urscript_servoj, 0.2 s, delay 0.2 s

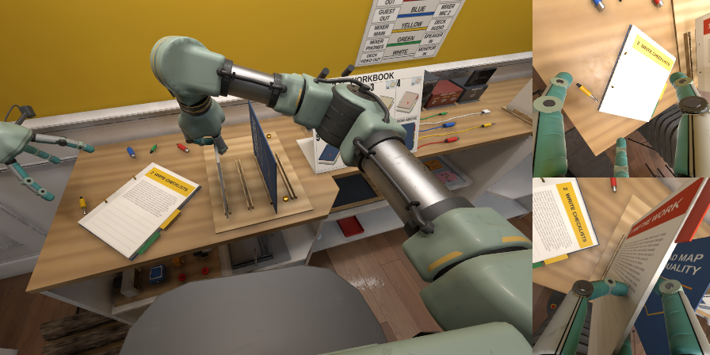R joints 87 2 -73 86 110 -129 -153, 557 64 219, 35 0 -94, 11 -99 5, 19, tips 0 2 133, 18 18 148, -19 17 147. L joints 86 56 -81 55 -104 105 -106, 577 448 167, 12 -41 -91, 29 -86 42, 142, tips 0 82 147, 71 -41 147, -71 -41 147. Torso joints 357. Base. Head -9 49. Camera 105 -8 589, 65 -10 -75, -15 -99 0
servoj([1.5104, 0.0316, -1.2798, 1.5036, 1.9251, -2.2529, -2.6684]) # right
rq_move(221) # right
set_thumb([0.000, 0.002, 0.133]) # right
set_index([0.018, 0.018, 0.148]) # right
set_middle([-0.019, 0.017, 0.147]) # right
servoj([1.5097, 0.9822, -1.4216, 0.9586, -1.8143, 1.8369, -1.8576]) # left
rq_move(0) # left
set_thumb([0.000, 0.082, 0.147]) # left
set_index([0.071, -0.041, 0.147]) # left
set_middle([-0.071, -0.041, 0.147]) # left
set_torso([0.357])
set_base([0.000, 0.000, 0.0000])
set_head([-0.1484, 0.8497])

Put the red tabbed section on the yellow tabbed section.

servoj([1.5856, 0.0470, -1.2784, 1.6632, 1.8821, -2.1896, -2.3918]) # right
rq_move(248) # right
set_thumb([0.000, 0.024, 0.105]) # right
set_index([0.009, -0.005, 0.140]) # right
set_middle([-0.011, -0.005, 0.140]) # right
servoj([1.5140, 0.9816, -1.4165, 0.9590, -1.8243, 1.8496, -1.8590]) # left
set_torso([0.352])
set_base([0.000, 0.000, -0.0003])
